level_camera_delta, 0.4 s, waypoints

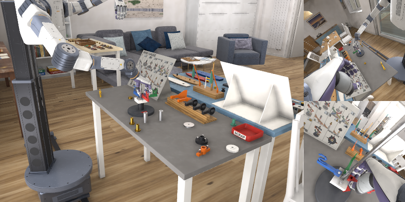R -48 479 1356, -1 99 10, 88 -4 47, 11, tips 15 32 124, 21 58 126, 4 57 125, -13 54 122, -28 53 109. L -249 85 1921, -13 99 -6, -42 0 91, 28, tips 15 -25 124, 21 -69 125, 4 -69 125, -13 -69 122, -28 -71 109. Base. Camera 598, 0 36 93, 100 0 0

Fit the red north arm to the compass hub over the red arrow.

R500505501500500500489t499515495i499490497m500498499r500498500l500500500 L500500500500500500501t500501500i500500500l500500500 B500500500
